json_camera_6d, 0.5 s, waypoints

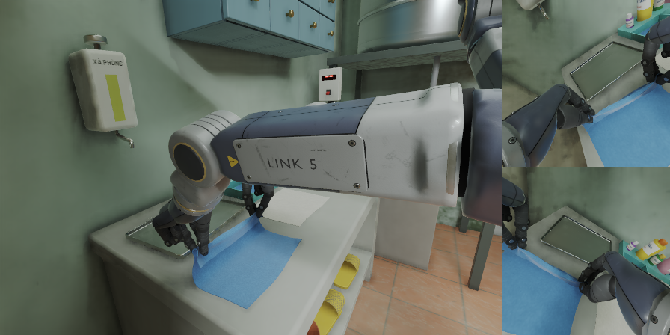R 13 98 551, -5 99 16, -82 -13 56, 0, tips 16 41 123, 24 53 125, 6 53 124, -10 43 56, -22 42 51. L -88 139 428, 16 89 42, 77 16 -62, 0, tips 14 -42 126, 24 -51 126, 6 -54 127, -10 -43 56, -22 -42 50. Base. Camera 312, -5 -96 -29
{"right": {"position": [0.013, 0.098, 0.551], "rotation": [-0.577, 0.101, -0.811, -0.815, -0.135, 0.563], "gripper": 0.000, "thumb": [0.016, 0.041, 0.123], "index": [0.024, 0.053, 0.125], "middle": [0.006, 0.053, 0.124], "ring": [-0.010, 0.043, 0.056], "little": [-0.022, 0.042, 0.051]}, "left": {"position": [-0.088, 0.139, 0.428], "rotation": [0.621, -0.423, 0.660, 0.768, 0.161, -0.619], "gripper": 0.000, "thumb": [0.014, -0.042, 0.126], "index": [0.024, -0.051, 0.126], "middle": [0.006, -0.054, 0.127], "ring": [-0.010, -0.043, 0.056], "little": [-0.022, -0.042, 0.050]}, "base": [0.000, 0.000, 0.000]}

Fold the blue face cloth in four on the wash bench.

{"right": {"position": [0.012, 0.100, 0.553], "rotation": [-0.578, 0.101, -0.810, -0.814, -0.138, 0.564], "gripper": 0.000, "thumb": [0.016, 0.047, 0.121], "index": [0.023, 0.048, 0.123], "middle": [0.006, 0.050, 0.123], "ring": [-0.010, 0.043, 0.056], "little": [-0.022, 0.042, 0.051]}, "left": {"position": [-0.090, 0.141, 0.430], "rotation": [0.621, -0.421, 0.662, 0.770, 0.166, -0.617], "gripper": 0.000, "thumb": [0.015, -0.056, 0.122], "index": [0.023, -0.045, 0.124], "middle": [0.005, -0.046, 0.123], "ring": [-0.011, -0.044, 0.055], "little": [-0.022, -0.042, 0.050]}, "base": [0.000, 0.000, 0.000]}
